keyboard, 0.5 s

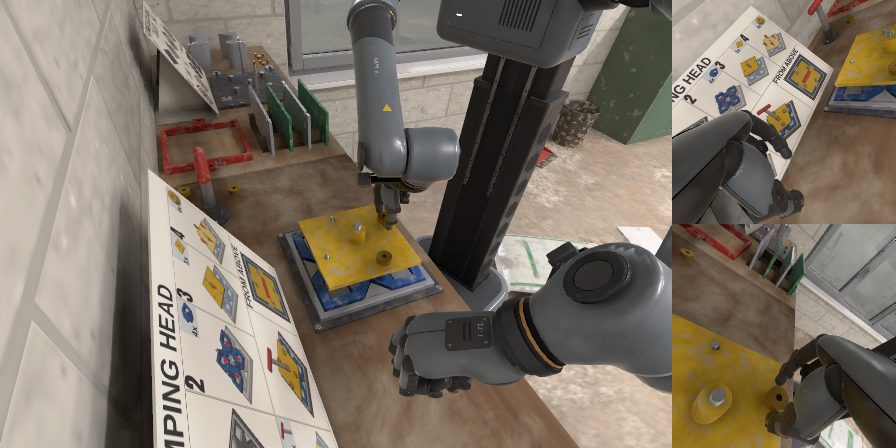R 108 458 549, 0 100 0, -10 0 99, 18, tips 17 22 123, 26 70 125, 6 44 74, -13 40 66. L 114 409 202, 0 100 0, 97 0 -24, 24, tips 17 -19 124, 26 -74 125, 6 -44 75, -13 -41 66. Camera 1324, 2 66 75, 100 -2 0

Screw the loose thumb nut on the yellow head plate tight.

R> d1 e15 x18 thumb 0 9 -2 index 0 -9 -2 middle 0 0 -2 ring 0 0 -2
